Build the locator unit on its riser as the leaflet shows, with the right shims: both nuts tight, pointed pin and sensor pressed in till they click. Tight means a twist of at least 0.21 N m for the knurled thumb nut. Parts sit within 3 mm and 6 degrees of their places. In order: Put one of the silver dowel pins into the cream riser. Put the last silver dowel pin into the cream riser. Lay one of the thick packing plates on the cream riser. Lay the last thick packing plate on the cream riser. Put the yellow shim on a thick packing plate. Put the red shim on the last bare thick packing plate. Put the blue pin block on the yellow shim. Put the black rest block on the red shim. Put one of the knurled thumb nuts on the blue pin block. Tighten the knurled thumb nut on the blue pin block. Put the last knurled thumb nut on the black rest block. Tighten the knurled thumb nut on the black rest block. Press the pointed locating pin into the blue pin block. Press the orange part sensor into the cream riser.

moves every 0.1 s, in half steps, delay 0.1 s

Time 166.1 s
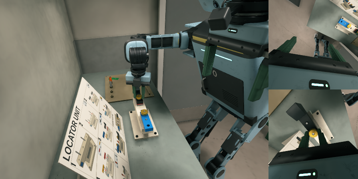C531 R502611413500600500598500480029e504562489 L549545326499600500463499593110e611527296

R500500500500528500500
R500500500500574500500
R500500500498608502500e500494500
R500500500498618502500
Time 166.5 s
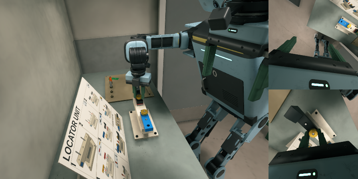C531 R502611413500600500590500457029e504563489 L549545326499600500463499593110e611527296

R500500500500618502500
R500500500500620500500
R500500500498620502500
R500500500500620502500
